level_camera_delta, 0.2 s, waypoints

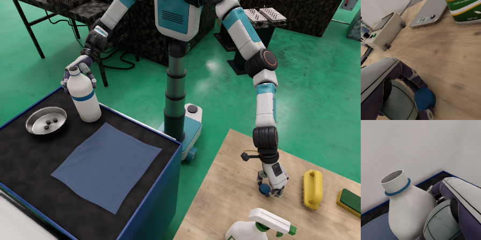R -358 561 641, 33 50 -80, -92 0 -38, 80, tips 15 0 123, 21 97 121, 4 93 123, -13 91 119, -28 92 103. L 360 764 339, 1 100 0, -51 0 86, 32, tips 15 -22 121, 24 -68 123, 6 -69 122, -8 -29 65, -17 -31 57. Camera 779, 4 75 66, 100 -5 0

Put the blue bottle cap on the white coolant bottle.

R500500500500500500485t502532498i500487502m500489499r500497500l500500500 L499495500500500500485t501481494i499509498m500510497r500499499l501500501
